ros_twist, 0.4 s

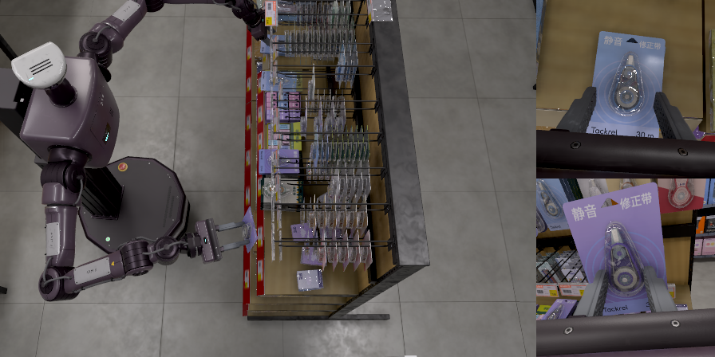R 614 -356 1216, 92 35 -18, 33 -94 -11, 40. L 635 548 898, 54 3 -84, 7 -100 1, 64. Base. Camera 689 -689 2490, -1 37 -93, 100 8 2

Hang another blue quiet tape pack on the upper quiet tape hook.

right_twist: {linear: {x: 0.000, y: 0.000, z: 0.000}, angular: {x: 0.00, y: 0.00, z: 0.00}}
right_gripper: {position: 0.033}
left_twist: {linear: {x: 0.028, y: -0.001, z: -0.036}, angular: {x: 0.00, y: 0.01, z: 0.01}}
left_gripper: {position: 0.064}
cmd_vel: {linear: {x: 0.000, y: 0.000}, angular: {z: 0.000}}
